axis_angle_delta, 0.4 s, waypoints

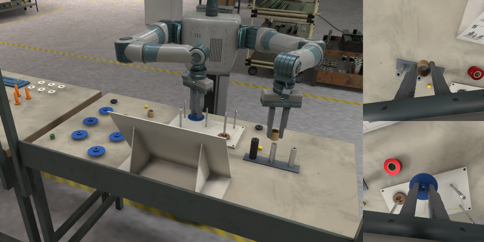R 587 20 136, 0 0 -100, -58 -82 0, 23. L 759 330 180, 0 0 -100, 15 -99 0, 31. Base. Camera 1822 189 787, -86 -16 -48, -20 98 2

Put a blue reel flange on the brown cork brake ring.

right position: -3.4 12.0 4.8; rotation: 0.61 -0.18 0.77 0.7; gripper: 1.3
left position: 0.0 0.0 0.0; gripper: 2.4
base: 0.0 0.0 0.0
